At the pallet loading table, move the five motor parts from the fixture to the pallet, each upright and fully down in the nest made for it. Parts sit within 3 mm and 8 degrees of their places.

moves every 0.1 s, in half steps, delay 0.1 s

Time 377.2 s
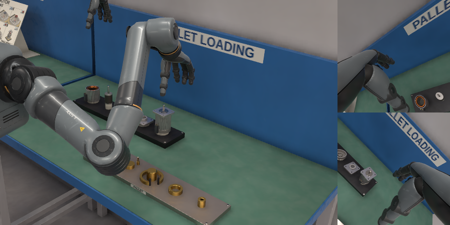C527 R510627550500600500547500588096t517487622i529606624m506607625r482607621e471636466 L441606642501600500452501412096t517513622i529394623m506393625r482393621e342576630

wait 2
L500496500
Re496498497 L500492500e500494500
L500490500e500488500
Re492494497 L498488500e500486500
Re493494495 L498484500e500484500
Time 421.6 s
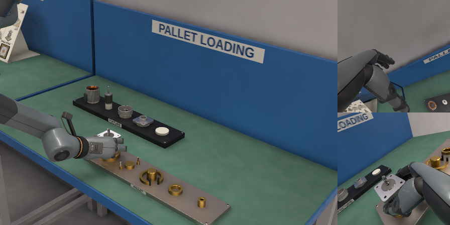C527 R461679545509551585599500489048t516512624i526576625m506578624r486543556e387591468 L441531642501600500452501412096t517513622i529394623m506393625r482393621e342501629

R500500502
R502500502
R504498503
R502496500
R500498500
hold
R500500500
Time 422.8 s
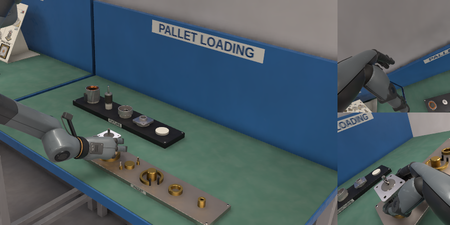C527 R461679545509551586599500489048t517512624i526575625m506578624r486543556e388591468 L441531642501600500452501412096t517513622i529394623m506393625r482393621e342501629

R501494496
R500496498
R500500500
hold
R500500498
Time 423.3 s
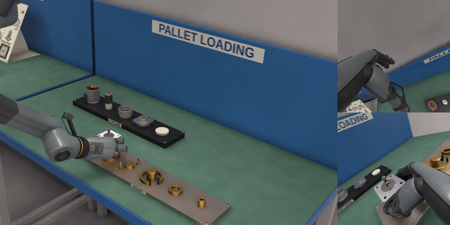C527 R461679545509551586599500489048t516512624i526575624m506577624r486543556e388591468 L441531642501600500452501412096t517513622i529394623m506393625r482393621e342501629

hold
R497498495
hold
R497498495
R497494495
R496496497
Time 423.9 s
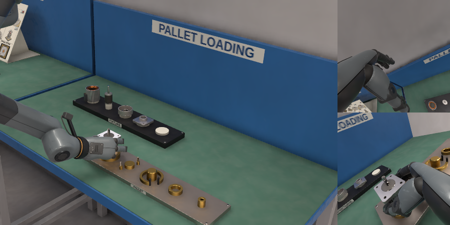C527 R461679544509551586599500489048t516512624i526575624m506578624r486543556e387591467 L441531643500600500452501412096t517513622i529394623m506393625r482393621e342501629

hold
R498500500
hold
R498502498
R496500497
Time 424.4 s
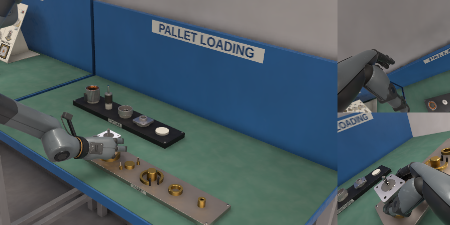C527 R461679545509551586599500489048t516512624i526575624m506578624r486543556e387591467 L441531643501600500452501412096t517513622i529394623m506393625r482393621e342501629

R494500497
R494498497
R496496499
R498498500
R498500500
R498500500
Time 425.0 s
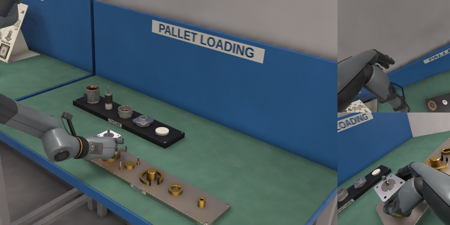C527 R461679545509551586599500489048t516512624i526576624m506578624r486543556e387591468 L441531643500600500452501412096t517513622i529394623m506393625r482393621e342501629

R498502500
hold
R498498502
R498498500
hold
Rt504522497i500490498m499488497
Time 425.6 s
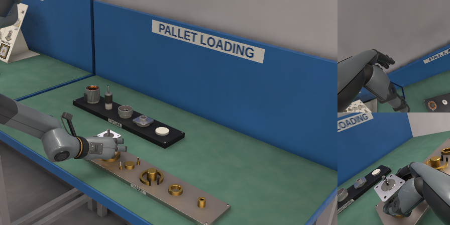C527 R461679545509551586599500489048t516512624i526576624m506578624r486543556e387591468 L441531642501600500452501412096t517513622i529394623m506393625r482393621e342501629

R500498498
hold
R500498500
R498496500
hold
R500494500
R500492500
R498494502
R498498502
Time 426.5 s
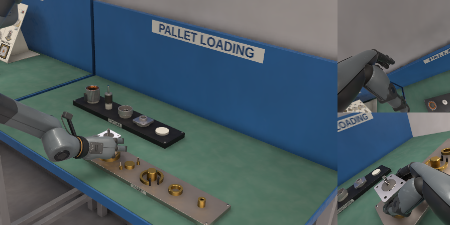C527 R461678545509551585599500489048t516512624i526576624m506578624r486543556e387591468 L441531642500600500452501412096t517513622i529394623m506393625r482393621e342501629

R500502500
R500502500
R498502500
hold
R498498498
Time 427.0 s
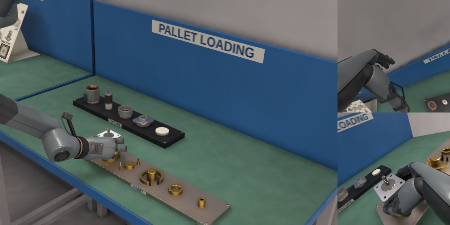C527 R461679545509551586599500489048t517512624i526576624m506578624r486543556e387591468 L441531642501600500452501412096t517513622i529394623m506393625r482393621e342501629

R500496498
R498498500
R498496498
R498494498
hold
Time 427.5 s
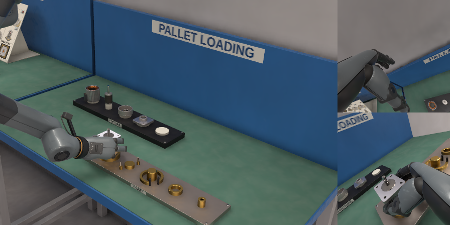C527 R461678545509551585599500489048t516512624i526576624m506578624r486543556e387591468 L441531643500600500452501412096t517513622i529394623m506393625r482393621e342501629

hold
R498494500
hold
R500498500
R500500500
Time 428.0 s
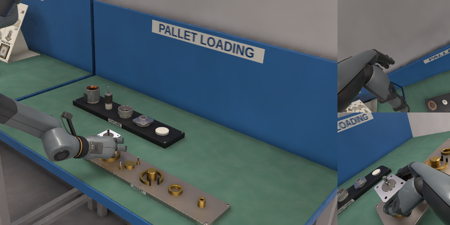C527 R461678545509551586599500489048t516512624i526576624m506578624r486543556e387591468 L441531642501600500452501412096t517513622i529394623m506393625r482393621e342501629

R498502500
hold
R498502498i500490499m499488497
Ri500490499m499488497
R498498498t503523497i500490499m499488497
R496496497i500490498m499488497
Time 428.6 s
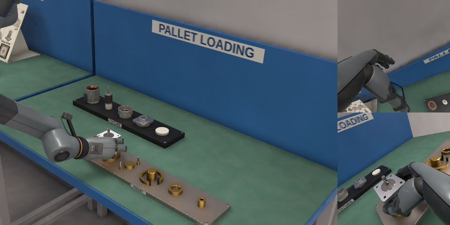C527 R461679545509551586599500489048t517512624i526576625m506578624r486543556e387591468 L441531642501600500452501412096t517513622i529394623m506393625r482393621e342501629

R496498497i500490498m499488497
R498496498
R498494500t503522497i500490498m499488497
R498496500i500490498m499488497
R498500500i500490498m499488497
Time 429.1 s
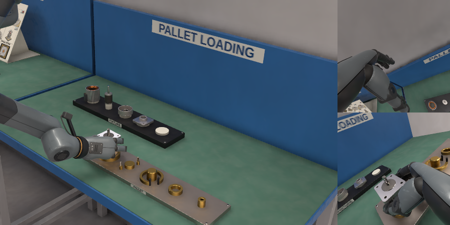C527 R461678545509551585599500489048t516512624i526576624m506578624r486543556e387591468 L441531642500600500452501412096t517513622i529394623m506393625r482393621e342501629

Ri500490499m499488497
R498500500i500490499m499488497
Ri500490499m499488497
Ri500490498m499488497
R498496502i500490498m499488497
Ri500490498m499488497
R500496500i500490498m499488497
R498494502i500490498m499488497
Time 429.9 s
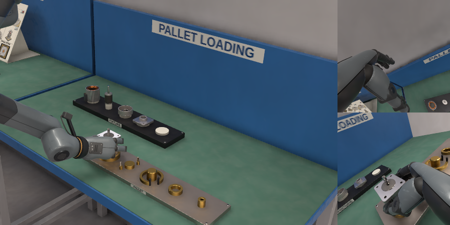C527 R461679545509551585599500489048t516512624i526576624m506578624r486543556e387591468 L441531642500600500452501412096t517513622i529394623m506393625r482393621e342501629

R498496502i500490498m499488497
Ri500490498m499488497
R500500500i500490498m499488496
Ri500490498m499488496
R498500500i500490499m499488497
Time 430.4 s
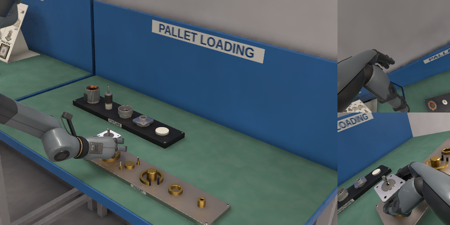C527 R461679545509551586599500489048t516512624i526576624m506578624r486543556e387591468 L441531642501600500452501412096t517513622i529394623m506393625r482393621e342501629

Ri500490498m499488497
R500500500i500490498m499488497
Ri500490498m499488497
Ri500490499m499488497
Ri500490499m499488497
R500498500i500490499m499488497
Ri500490498m499488497
R500498500i500490498m499488497
Ri500490498m499488497
Ri501490498m499488497
Ri501490498m499488497
Ri501490498m499488497
Ri501490498m499488497
Ri501490498m499488497
R500500500t502512499i500494499m499493499
Rt500501500i500499500m500499500
Rt500499500i500501500m500501500
Rt500499500i500502500m500502500
Rt500499500i500502500m500502500
Rt500498500i500503500m500503500
Rt501493500i501509500m500508500r500499503
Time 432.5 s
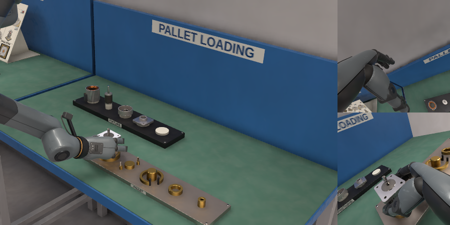C527 R461679545509551586599500489053t516510624i526578624m506580624r486543556e387591468 L441531642501600500452501412096t517513622i529394623m506393625r482393621e342501629

Rt501489499i501514500m500513500r500499505
Rt501489499i501515500m500513500r500499505
Rt500493500r500499505
Rr500499505
Rr500499504
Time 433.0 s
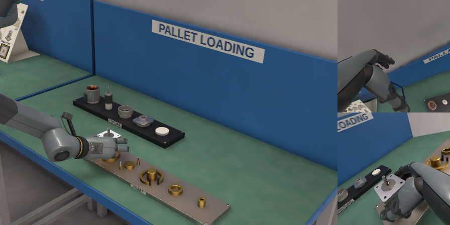C527 R461679545509551586599500489080t517498623i528595624m506595624r487542562e387591468 L441531642501600500452501412096t517513622i529394623m506393625r482393621e342501629

Rr500499503
hold
hold
R499500496
R499498492
R498494486
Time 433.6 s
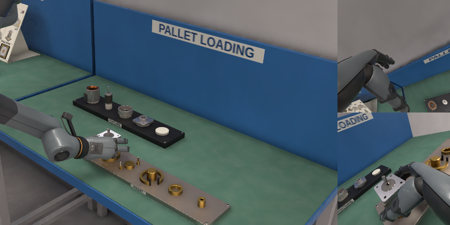C527 R461679544509551585599500489082t517497624i528596624m506596624r487540566e387591467 L441531642501600500452501412096t517513622i529394623m506393625r482393621e342501629

R497488479
R498482473
R499478469
R497472469
R496466473
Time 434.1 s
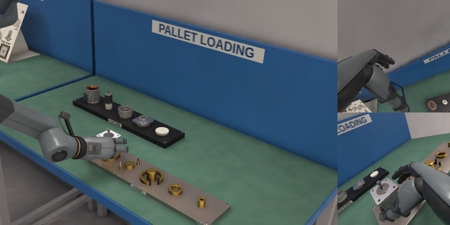C527 R461675539509551585599500489082t517497624i528596624m506596624r487540566e387587463 L441531642501600500452501412096t517513622i529394623m506393625r482393621e342501629

R499456484498494500500
R501448492496488501500
R502444498494482501500
R502442502494480501500
R503454505494482501500
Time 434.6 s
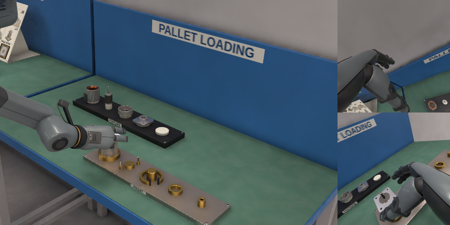C527 R460663534502554584600500497082t517497624i528596624m506596624r487540566e386577454 L441531642501600500452501412096t517513622i529394623m506393625r482393621e342501629

R506466503494486501500
R507472505496488499500e506492491
R503478507496490499500e495500503
R497488506e495502505
Re498500502
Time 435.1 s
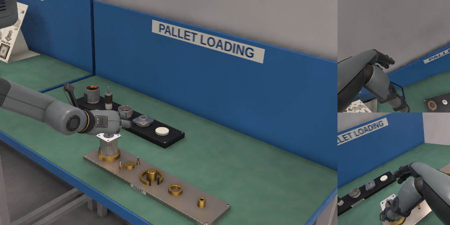C527 R461653536491559580599501511082t517497624i528596624m506596624r487540566e388572450 L441531642501600500452501412096t517513622i529394623m506393625r482393621e342501629

R500500500502500500500
hold
hold
hold
R507494517496490499500
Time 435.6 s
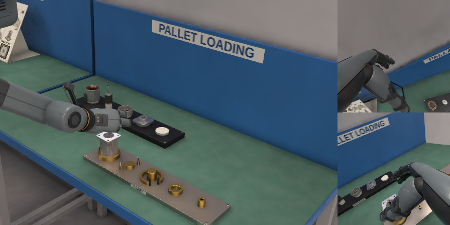C527 R461653536490558581599501511082t517497624i528596624m506596624r487540566e388572450 L441531642501600500452501412096t517513622i529394623m506393625r482393621e342501629

R514488537490480498500
R521490548486476498500
R524496554485472495500
R523496558483470493500
R521496558481472493500
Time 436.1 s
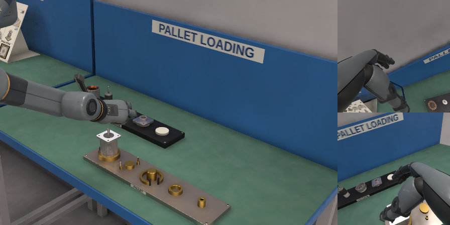C527 R465651546477567571595501531082t517497624i528596624m506596624r487540566e409575446 L441531642501600500452501412096t517513622i529394623m506393625r482393621e342501629

R519496558479472491500
R519496558480472489500e612506512
R521498558480474487500
R523502558478474486500
R521508558476476484500
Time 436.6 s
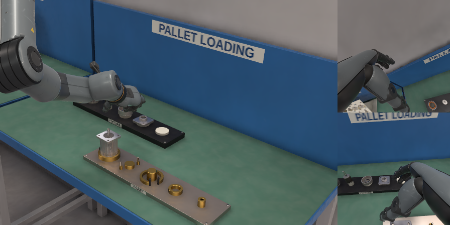C527 R470651561469581549584500554082t517497624i528596624m506596624r487540566e438578451 L441531642501600500452501412096t517513622i529394623m506393625r482393621e342501629

R519512556477478482500
R519512556479480480500
R520514554479482480500
R518516554479486480500
R519518556479488480500
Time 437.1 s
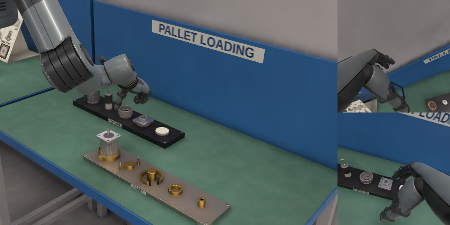C527 R476655576477594525572499569082t517497624i528596624m506596624r487540566e456583466 L441531642501600501452501412096t517513622i529394623m506393625r482393621e342501629

R519518556481488481500
R520518554481490481500
R518520552483494481500e524524567
R516524549487494482500
R513528543488496484500
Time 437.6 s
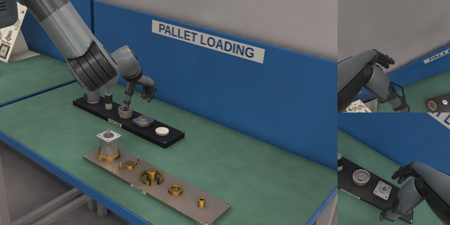C527 R482660588491599508567500575082t517497624i528596624m506596624r487540566e463588480 L441531642501600500452501412096t517513622i529394623m506393625r482393621e342501629

R511532534490498488500
R508532524493498493500
R507534517497498495500
R506528513
R504524511
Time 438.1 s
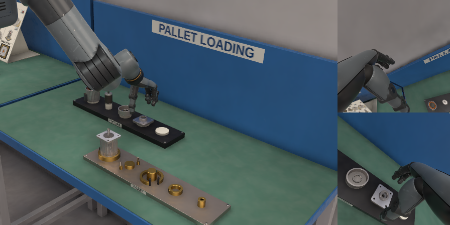C527 R485670597501600500564499577082t517497624i528596624m506596624r487540566e462595494 L441531642501600500452501412096t517513622i529394623m506393625r482393621e342501629

R503516507
R501510504
hold
hold
hold
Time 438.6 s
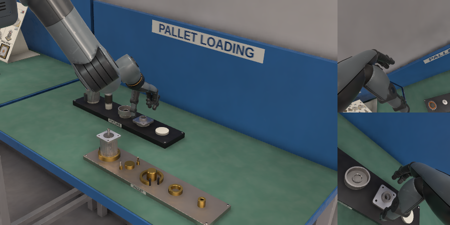C527 R486673599501600500564499577082t517497624i528596624m506596624r487540566e461596496 L441531642501600500452501412096t517513622i529394623m506393625r482393621e342501629

R500506500
R500512500
R500520500
R502524498
R502526498
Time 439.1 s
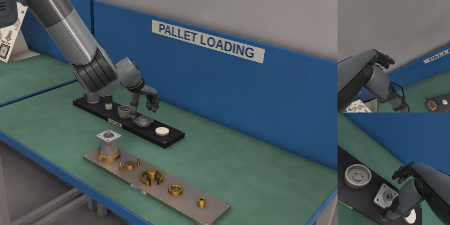C527 R486676598501600500564499577082t517497624i528596624m506596624r487540566e460597497 L441531642501600500452501412096t517513622i529394623m506393625r482393621e342501629

R500526500
R500522500
R500516500
R500510498
hold
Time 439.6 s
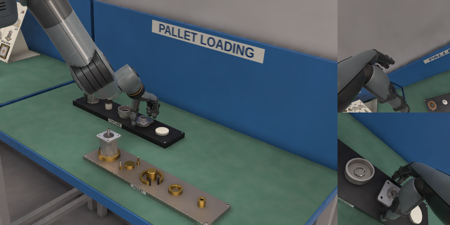C527 R487682598501600500564499577082t517497624i528596624m506596624r487540566e458599499 L441531642501600500452501412096t517513622i529394623m506393625r482393621e342501629

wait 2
Rt500505500i499493500m500494500
Rt500511500i499487500m500488500
Rt500511500i499487500m500488500
Rt500511500i499489500m500488500
Rt500510500i499494500m500495500
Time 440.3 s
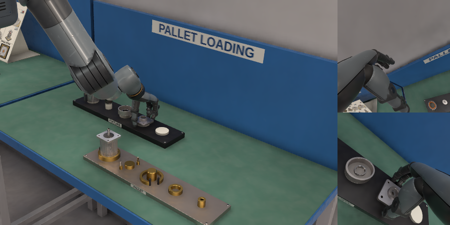C527 R487682598501600500564499577063t517506624i527584624m506586624r487540566e458599499 L441531642501600500452501412096t517513622i529394623m506393625r482393621e342501629

Rt500503500m500495500
Rt500501500i500499500m500499500
Rt501506500i500496500m500497500r500500498
Rt501511499i500494500m500496499r500500497
Rt501512499
Rt501513499i499493499m500494499r500500497
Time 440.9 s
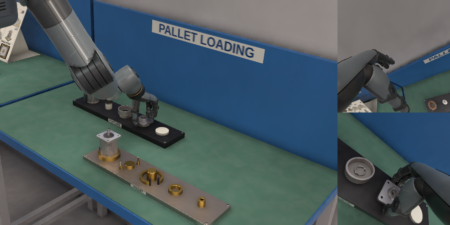C527 R487682598501600500564499577054t517510624i527580625m506581624r487540564e458599499 L441531642501600500452501412096t517513622i529394623m506393625r482393621e342501629

Rr500500497
hold
Rm500494499r500500497
hold
hold
Rr500501498
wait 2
Rr500501499
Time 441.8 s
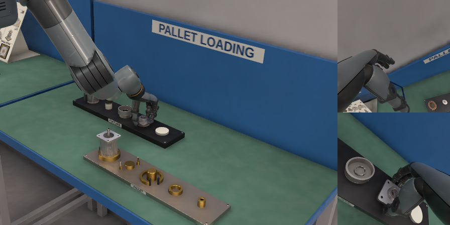C527 R487682598501600500564499577053t517510624i527580624m506580624r487542557e458599499 L441531642501600500452501412096t517513622i529394623m506393625r482393621e342501629

hold
hold
Rr500501499
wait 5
R500494500
R500488500
R500480500
R500474498e514488490
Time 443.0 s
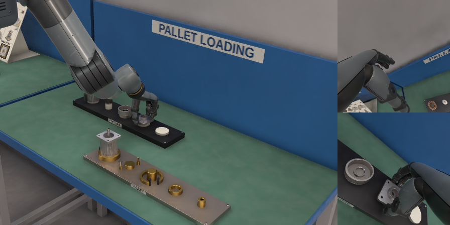C527 R486680598501600500564499577053t517510624i527580624m506580624r486543556e459598498 L441531642501600500452501412096t517513622i529394623m506393625r482393621e342501629

R501470496e516484486
R499468492500498500500
R504474478500494500500
R506484464500490500500
R510492453500490500500
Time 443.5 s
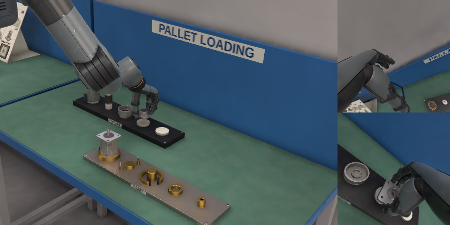C527 R487673595501600500562499579053t517510624i527580624m506580624r486543556e462595494 L441531643501600500452501412096t517513622i529394623m506393625r482393621e342501630

R510496449500490502500
R511500447500488502500
R511500447500488500500
R511498445500490500500
R511498445500490500500
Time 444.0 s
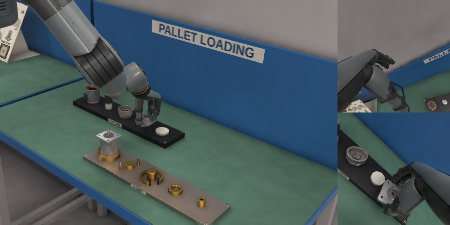C527 R490673581501600501553499585053t517510624i527580624m506580624r486543556e465587482 L441531642501600500452501412096t517513622i529394623m506393625r482393621e342501630

R509500447500490500500
R507500444500490500500
R509500445500488500500
R509502447500488500500
R504502448500490500500
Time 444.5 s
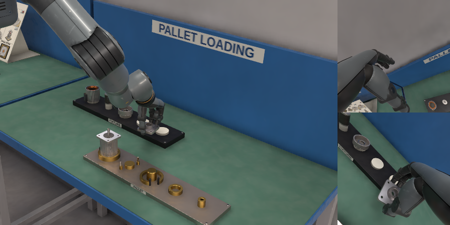C527 R493673566501600501544499590053t517510624i527580624m506580624r486543556e466578472 L441531642501600500452501412096t517513622i529394623m506393625r482393621e342501630

R500500449500490500500
R492500450500490502500
R484500451500490502500
R480500448500488500500
R478502448500488500500
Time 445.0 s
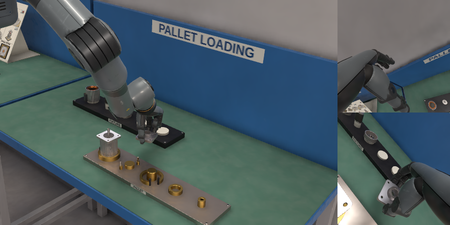C527 R491673551500600501534499594053t517510624i527580624m506580624r486543556e464569463 L441531642501600500452501412096t517513622i529394623m506393625r482393621e342501630

R478504450500490500500
R479504452500490500500
R479504452498492500500
R479504454
R479506456500498500500
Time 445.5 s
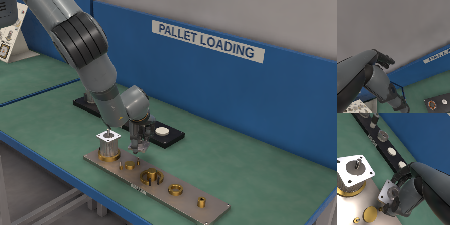C527 R485674538500600500527500596053t517510624i527580624m506580624r486543556e458565455 L441531642501600500452501412096t517513622i529394623m506393625r482393621e342501630

R480506460
R481504469
R482504477
R486502484
R489502490
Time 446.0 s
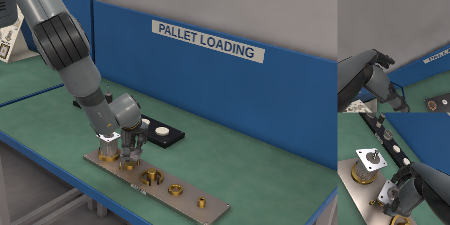C527 R481675530501600501526499597053t517510624i527580624m506580624r486543556e451565450 L441531642501600500452501412096t517513622i529394623m506393625r482393621e342501629

hold
R498500500
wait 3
R500504500
R500508500
R500508500
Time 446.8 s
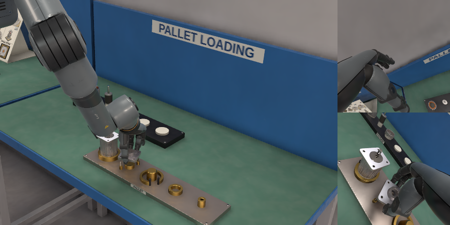C527 R480676529500600501526499597053t517510624i527580624m506580624r486543556e450566450 L441531642501600500452501412096t517513622i529394623m506393625r482393621e342501630

R502508500
R500510502500502500500
R500510502
R500506500
hold
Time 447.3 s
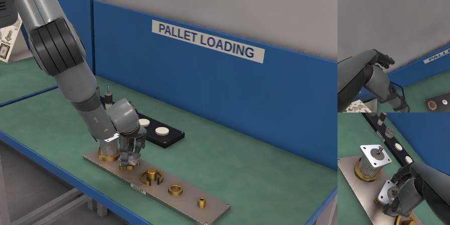C527 R480679530500600501527499596053t517510624i527580624m506580624r486543556e450568451 L441531642501600500452501412096t517513622i529394623m506393625r482393621e342501630

hold
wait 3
R500500500
R500502500
hold
R500502500
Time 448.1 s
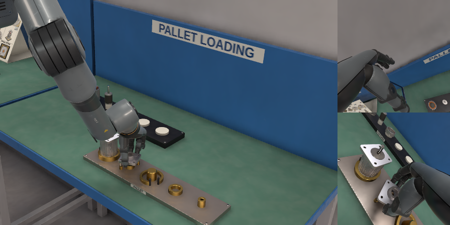C527 R480679530500600501527499596053t517510624i527580624m506580624r486543556e450568451 L441531642501600500452501412096t517513622i529394623m506393625r482393621e342501630

R500504500
R500504500
R500504500
R500502500
R500502500
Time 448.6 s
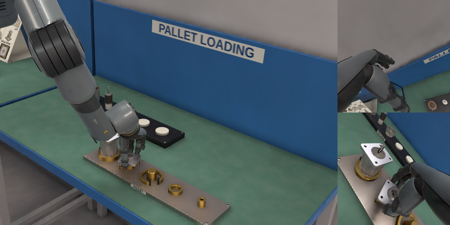C527 R480680530500600501527499596053t517510624i527580624m506580624r486543556e449569451 L441531642501600500452501412096t517513622i529394623m506393625r482393621e342501630

R500504500
hold
R500504500
R498504500
R498504500
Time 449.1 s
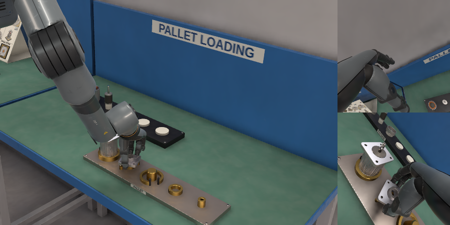C527 R480681530500600501527499596053t517510624i527580624m506580624r486543556e449570451 L441531642501600500452501412096t517513622i529394623m506393625r482393621e342501630

R500504500
R500504500
hold
R500504500
R500504500
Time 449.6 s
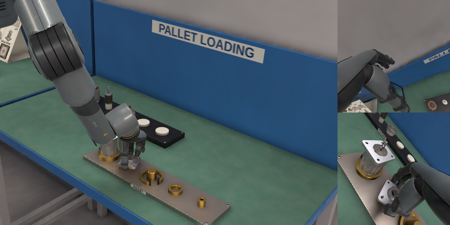C527 R480682530500600501527499596053t517510624i527580624m506580624r486543556e449571452 L441531642501600500452501412096t517513622i529394623m506393625r482393621e342501630

R500504500
R500502500
R500500500
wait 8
R500502498t500512499i500493500
R500504498
hold
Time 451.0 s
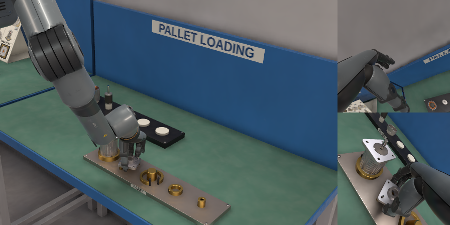C527 R480683530500600501527499596053t517510624i527580624m506580624r486543556e449571452 L441531642501600500452501412096t517513622i529394623m506393625r482393621e342501630

hold
R500506498
R498506500
R500500500
hold
hold
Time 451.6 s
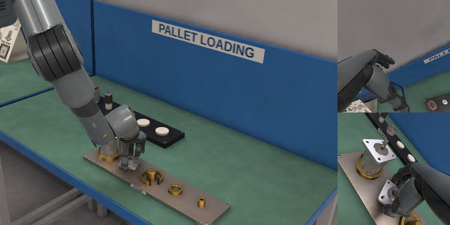C527 R480683530500600501527499596053t516510623i527579625m506580624r486543556e449572452 L441531642501600500452501412096t517513622i529394623m506393625r482393621e342501630

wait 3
Rt501509500i500496500m500496500
Rt500503500i500499500m500499500
Rt500499500i500501500m500501500
Rt500499500i500501500m500501500
Rt500498500i500502500m500502500
Rt500498500i500503500m500503500
Rt500494500i501508500m500507500r500499502
Rt501492500i501511500m500511500r500499505
Rt501494500r500499505
